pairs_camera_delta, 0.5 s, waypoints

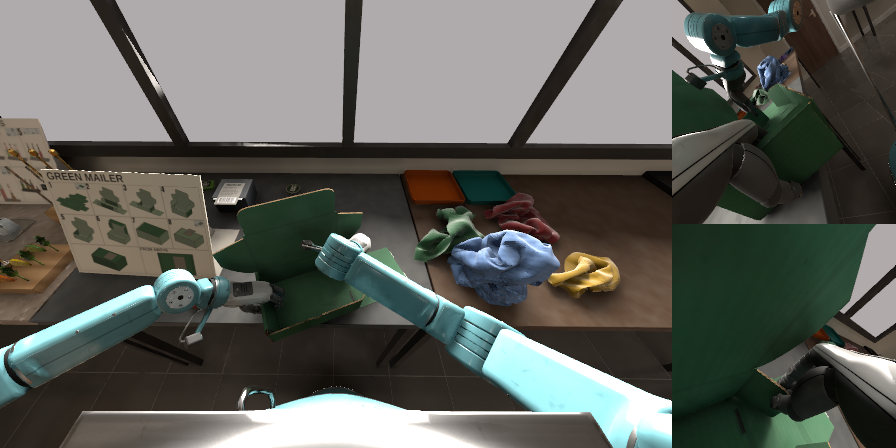R 49 101 636, -4 58 81, 63 -62 47, 0, tips 15 40 124, 22 50 126, 5 53 125. L -171 216 580, 14 61 78, -92 37 -12, 24, tips 13 -26 125, 21 -65 125, 5 -65 125. Base. Head 0 49. Camera 1453, 0 -66 -75

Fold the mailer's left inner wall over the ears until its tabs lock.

R: position x=+0 y=+2 z=+2 rotation rx=-0.2 ry=+0.0 rz=+0.0 thumb thumb_x=+3 thumb_y=+25 thumb_z=-12 index index_x=-3 index_y=-18 index_z=-9 middle middle_x=+0 middle_y=-7 middle_z=-4 | L: position x=+0 y=+0 z=+0 rotation rx=+0.0 ry=+0.1 rz=+0.0 grip=+15 thumb thumb_x=+11 thumb_y=+26 thumb_z=+0 index index_x=+1 index_y=+7 index_z=+0 middle middle_x=-1 middle_y=+9 middle_z=+0 | base forward=+0 left=+0 turn_left=+0.0 | head pan=+0.2 tilt=-0.1
